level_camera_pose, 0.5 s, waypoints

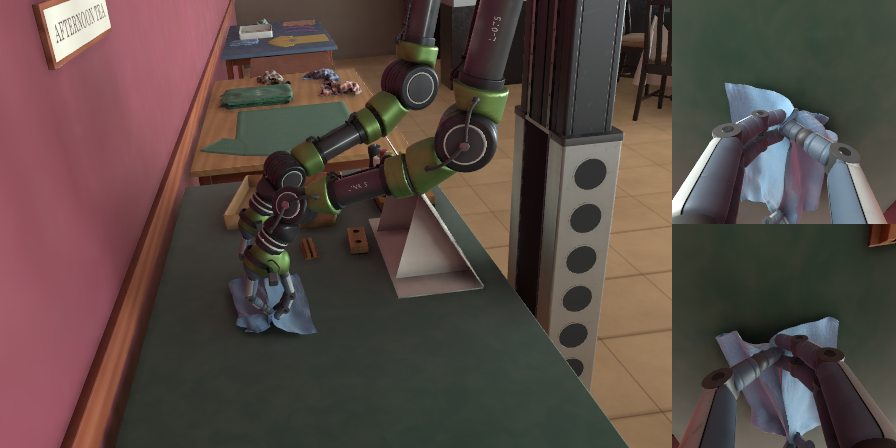R -212 695 1269, 1 100 0, 98 -1 18, 0, tips 0 -11 142, 12 -1 146, -12 -6 143. L -177 694 1085, 1 100 1, -98 1 -18, 0, tips 0 7 143, 12 -6 145, -12 -6 145. Base. Camera 743, -3 42 90, 100 7 0
R447674567501600500598499518000t500500500i500500500m500500500 L456674521501600501402501482000t500500500i500500500m500500500 B500500500

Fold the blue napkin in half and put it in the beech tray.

R447670567t500512495i500487492m500493496 L456670521t500486493i500512494m500509496
